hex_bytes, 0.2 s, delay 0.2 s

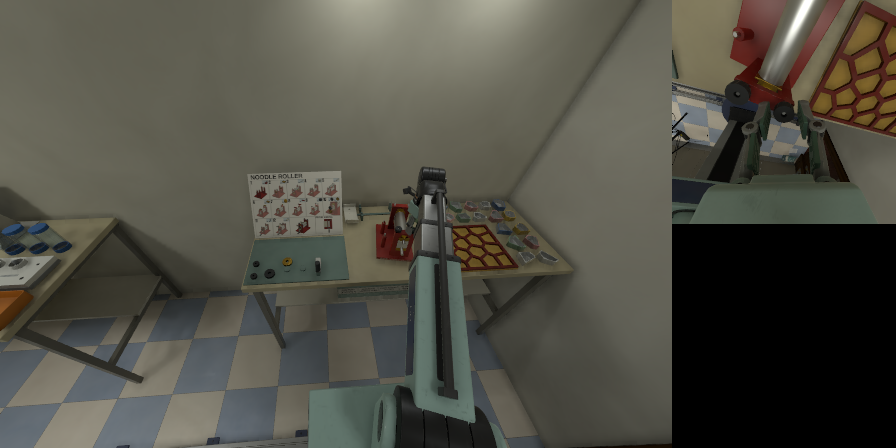R 302 618 615, 0 100 0, 92 0 40, 35. Base. Camera 791, 0 69 72, 100 0 0

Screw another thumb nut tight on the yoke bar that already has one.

8068027FD7FF805323A1B800800800
